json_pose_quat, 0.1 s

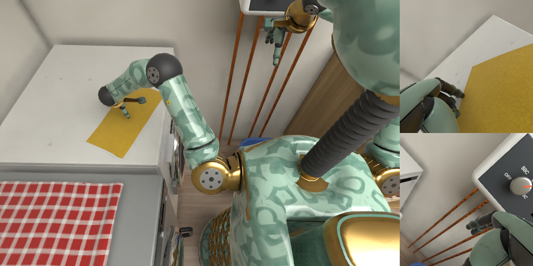R 395 18 1091, 0 0 -100, 100 0 0, 81, tips 13 -10 103, 18 89 104, 3 90 105. L 382 481 864, 9 4 -100, -92 -37 -9, 58, tips 15 8 102, 13 -89 104, 5 -36 62. Camera -115 217 1439, 56 -1 -83, 1 -100 2
{"right": {"position": [0.395, 0.018, 1.091], "rotation": [0.001, -0.707, -0.707, 0.001], "gripper": 0.081, "thumb": [0.013, -0.010, 0.103], "index": [0.018, 0.089, 0.104], "middle": [0.003, 0.090, 0.105]}, "left": {"position": [0.382, 0.481, 0.864], "rotation": [0.040, -0.827, 0.561, -0.026], "gripper": 0.058, "thumb": [0.015, 0.008, 0.102], "index": [0.013, -0.089, 0.104], "middle": [0.005, -0.036, 0.062]}}

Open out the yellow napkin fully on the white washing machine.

{"left": {"position": [0.386, 0.475, 0.864], "rotation": [0.041, -0.780, 0.624, -0.029], "gripper": 0.056, "thumb": [0.014, 0.007, 0.103], "index": [0.013, -0.090, 0.104]}}
